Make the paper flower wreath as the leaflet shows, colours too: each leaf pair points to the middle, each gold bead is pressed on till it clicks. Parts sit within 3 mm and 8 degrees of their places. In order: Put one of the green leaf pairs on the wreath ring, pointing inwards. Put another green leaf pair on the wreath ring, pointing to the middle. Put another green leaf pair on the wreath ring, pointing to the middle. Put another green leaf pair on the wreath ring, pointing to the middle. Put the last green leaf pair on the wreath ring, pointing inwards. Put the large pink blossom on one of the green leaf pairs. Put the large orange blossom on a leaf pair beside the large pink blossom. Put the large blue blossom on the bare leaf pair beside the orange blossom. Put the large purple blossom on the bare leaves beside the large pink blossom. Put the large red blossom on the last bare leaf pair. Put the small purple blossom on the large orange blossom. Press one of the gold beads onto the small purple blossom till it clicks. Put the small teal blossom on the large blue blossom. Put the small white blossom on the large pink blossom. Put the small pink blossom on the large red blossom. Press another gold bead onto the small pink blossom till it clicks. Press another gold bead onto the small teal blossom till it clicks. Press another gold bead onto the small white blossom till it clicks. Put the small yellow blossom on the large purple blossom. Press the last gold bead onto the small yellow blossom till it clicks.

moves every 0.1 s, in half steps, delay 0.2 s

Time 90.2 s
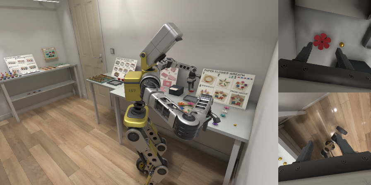C524 R582649422500600500420500440066e538590365 L633660614500600499431500428066e565583604

L502500500
L506504501
L512512503
L512520503
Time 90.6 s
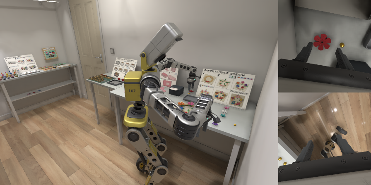C524 R582649422500600500420500440066e538590365 L633661614500600500431500428066e565583603

L508524501
L504522502
L502520500
L500514502
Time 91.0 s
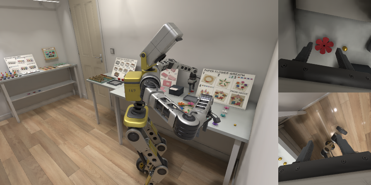C524 R582649422500600500420500440066e538590365 L635664615500600500431500428066e569585601

L500508500
L500504500
hold
hold
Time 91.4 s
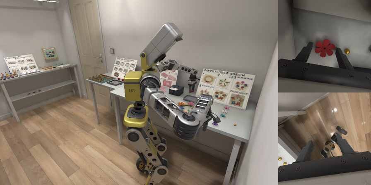C524 R582649422500600500420500440066e538590365 L635667615500600500431500428066e570587600

L500500500500500500480
hold
hold
hold
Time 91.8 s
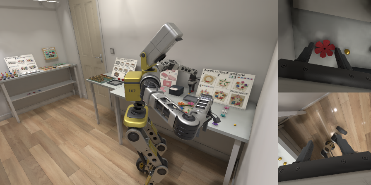C524 R582649422500600500420500440066e538590365 L635668615500600500431500428052e570587600

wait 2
L500478498500500500490
L497456492
L487448467
L475454438500498500500
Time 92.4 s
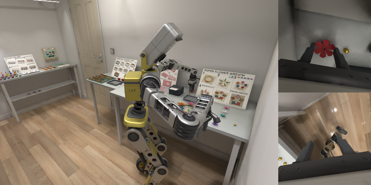C524 R582649422500600500420500440066e538590365 L636665614500600500431500428052e569586600

L467470416500496500500
L464488405e473484514
L464498401498496502500e487488507
L464500401498494502500e490494505
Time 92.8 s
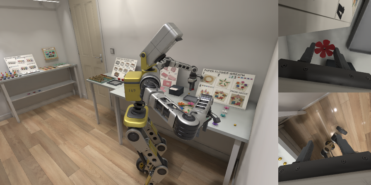C524 R582649422500600500420500440066e538590365 L630656600501600501432501427052e561581606

L462502401e500498500
L462500401498496500500e504498498
L462502401500494500500e511496493
L464502401500494500500e519494488
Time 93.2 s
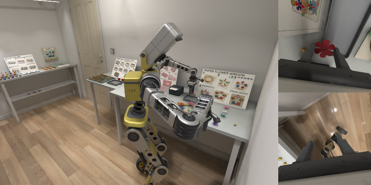C524 R582648422500600500420500440066e538590365 L622656578500600500434500425052e559579607

L464500401498496502500e529492482
L464500403498496502500
L464500401500496500500
L462500401500496500500
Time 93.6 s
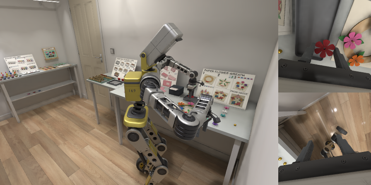C524 R582649422500600500420500440066e538591365 L614656556500600500437500422052e564578604

L462500403498494500500
L462500403498494500500
L464500401500496500500e555496441
L464500403500496500500e556492431
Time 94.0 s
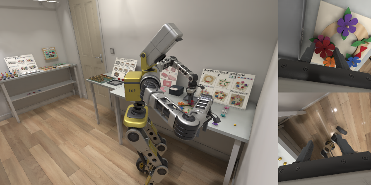C524 R582649422500600500420500440066e538591365 L605656535500600500440500420052e573578597

L466500410498496500500
L469500422498496500500
L477502442500496502500
L485502459
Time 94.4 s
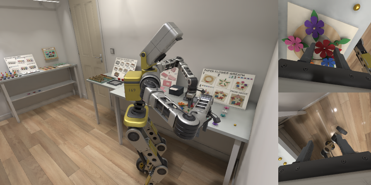C524 R582649422500600500420500440066e538590365 L598656514500600500442500418052e585577583

L494502478498498500500
hold
L500500500
hold
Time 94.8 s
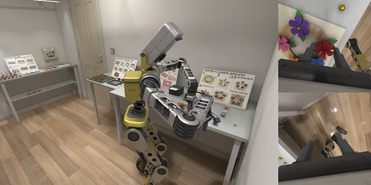C524 R582649422500600500420500440066e538590365 L595657507500600500444500417052e590578575

hold
L500506502
L500510502
L502510500
L502510500
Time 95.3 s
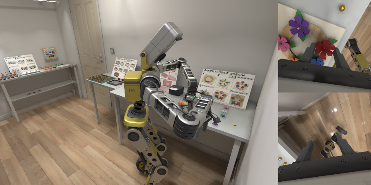C524 R582649422500600500420500440066e538590365 L595657507500600500444500417052e589579575

L500510500
L498510500
L500510500
L500510500
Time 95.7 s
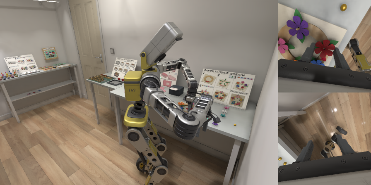C524 R582649422500600500420500440066e538590365 L595659507500600500444500417052e590580575

L500510500
L500510500
L500510500
L500510500500500500514e504500496
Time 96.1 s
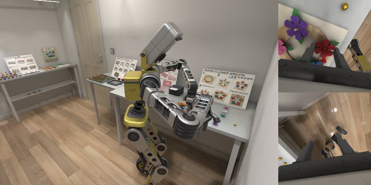C524 R582649422500600500420500440066e538590365 L595662507500600500444500417052e590581574

Le500496498
hold
hold
hold
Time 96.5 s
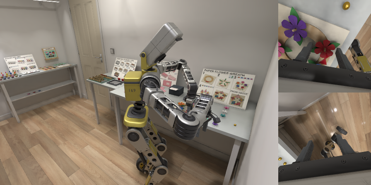C524 R582649422500600500420500440066e538590365 L595664507500600500444500417066e590582574

hold
L502482498
L507466491500500500486
L525470468
L546482446
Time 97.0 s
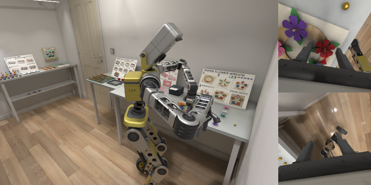C524 R582649422500600500420500440066e538590365 L595662507500600500444500417066e590581574

L557492433
L560498431500496500500
L560500429500492498500e518502424
L560500429500492498500
